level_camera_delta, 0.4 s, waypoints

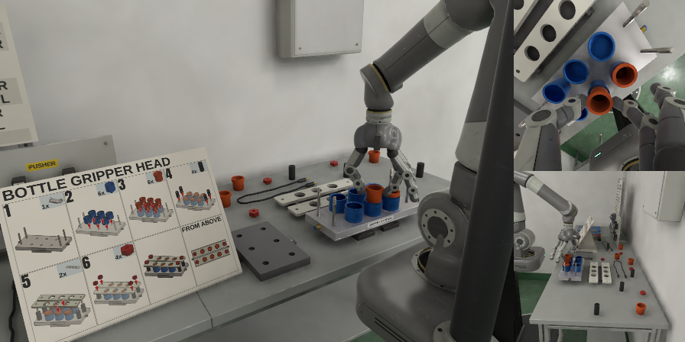R 290 403 908, 2 100 -1, 96 -2 -29, 39, tips 0 -32 176, 30 95 176, 0 30 178, -30 95 176. Base. Camera 524, -1 36 93, 100 4 0

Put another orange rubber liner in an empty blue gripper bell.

R499505499501500499486t500509497i500500500m500485496r500500500 B500500500
